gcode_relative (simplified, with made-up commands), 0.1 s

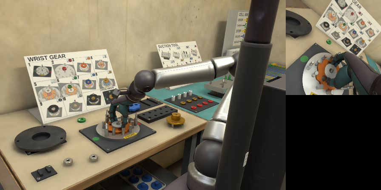R 459 56 895, 4 2 -100, 100 -2 4, 45, tips 16 16 124, 24 76 126, 6 75 125, -10 43 56, -22 42 51. Base. Camera -242 604 1338, 68 -65 -34, -68 -73 5

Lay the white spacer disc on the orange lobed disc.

G91 G1 X0.0 Y0.0 Z0.0 A0.0 B0.0 C0.0 S30.1
M100 (thumb) -0.5 -4.0 0.7
M100 (index) 0.4 2.2 0.5
M100 (middle) 0.0 1.8 0.5
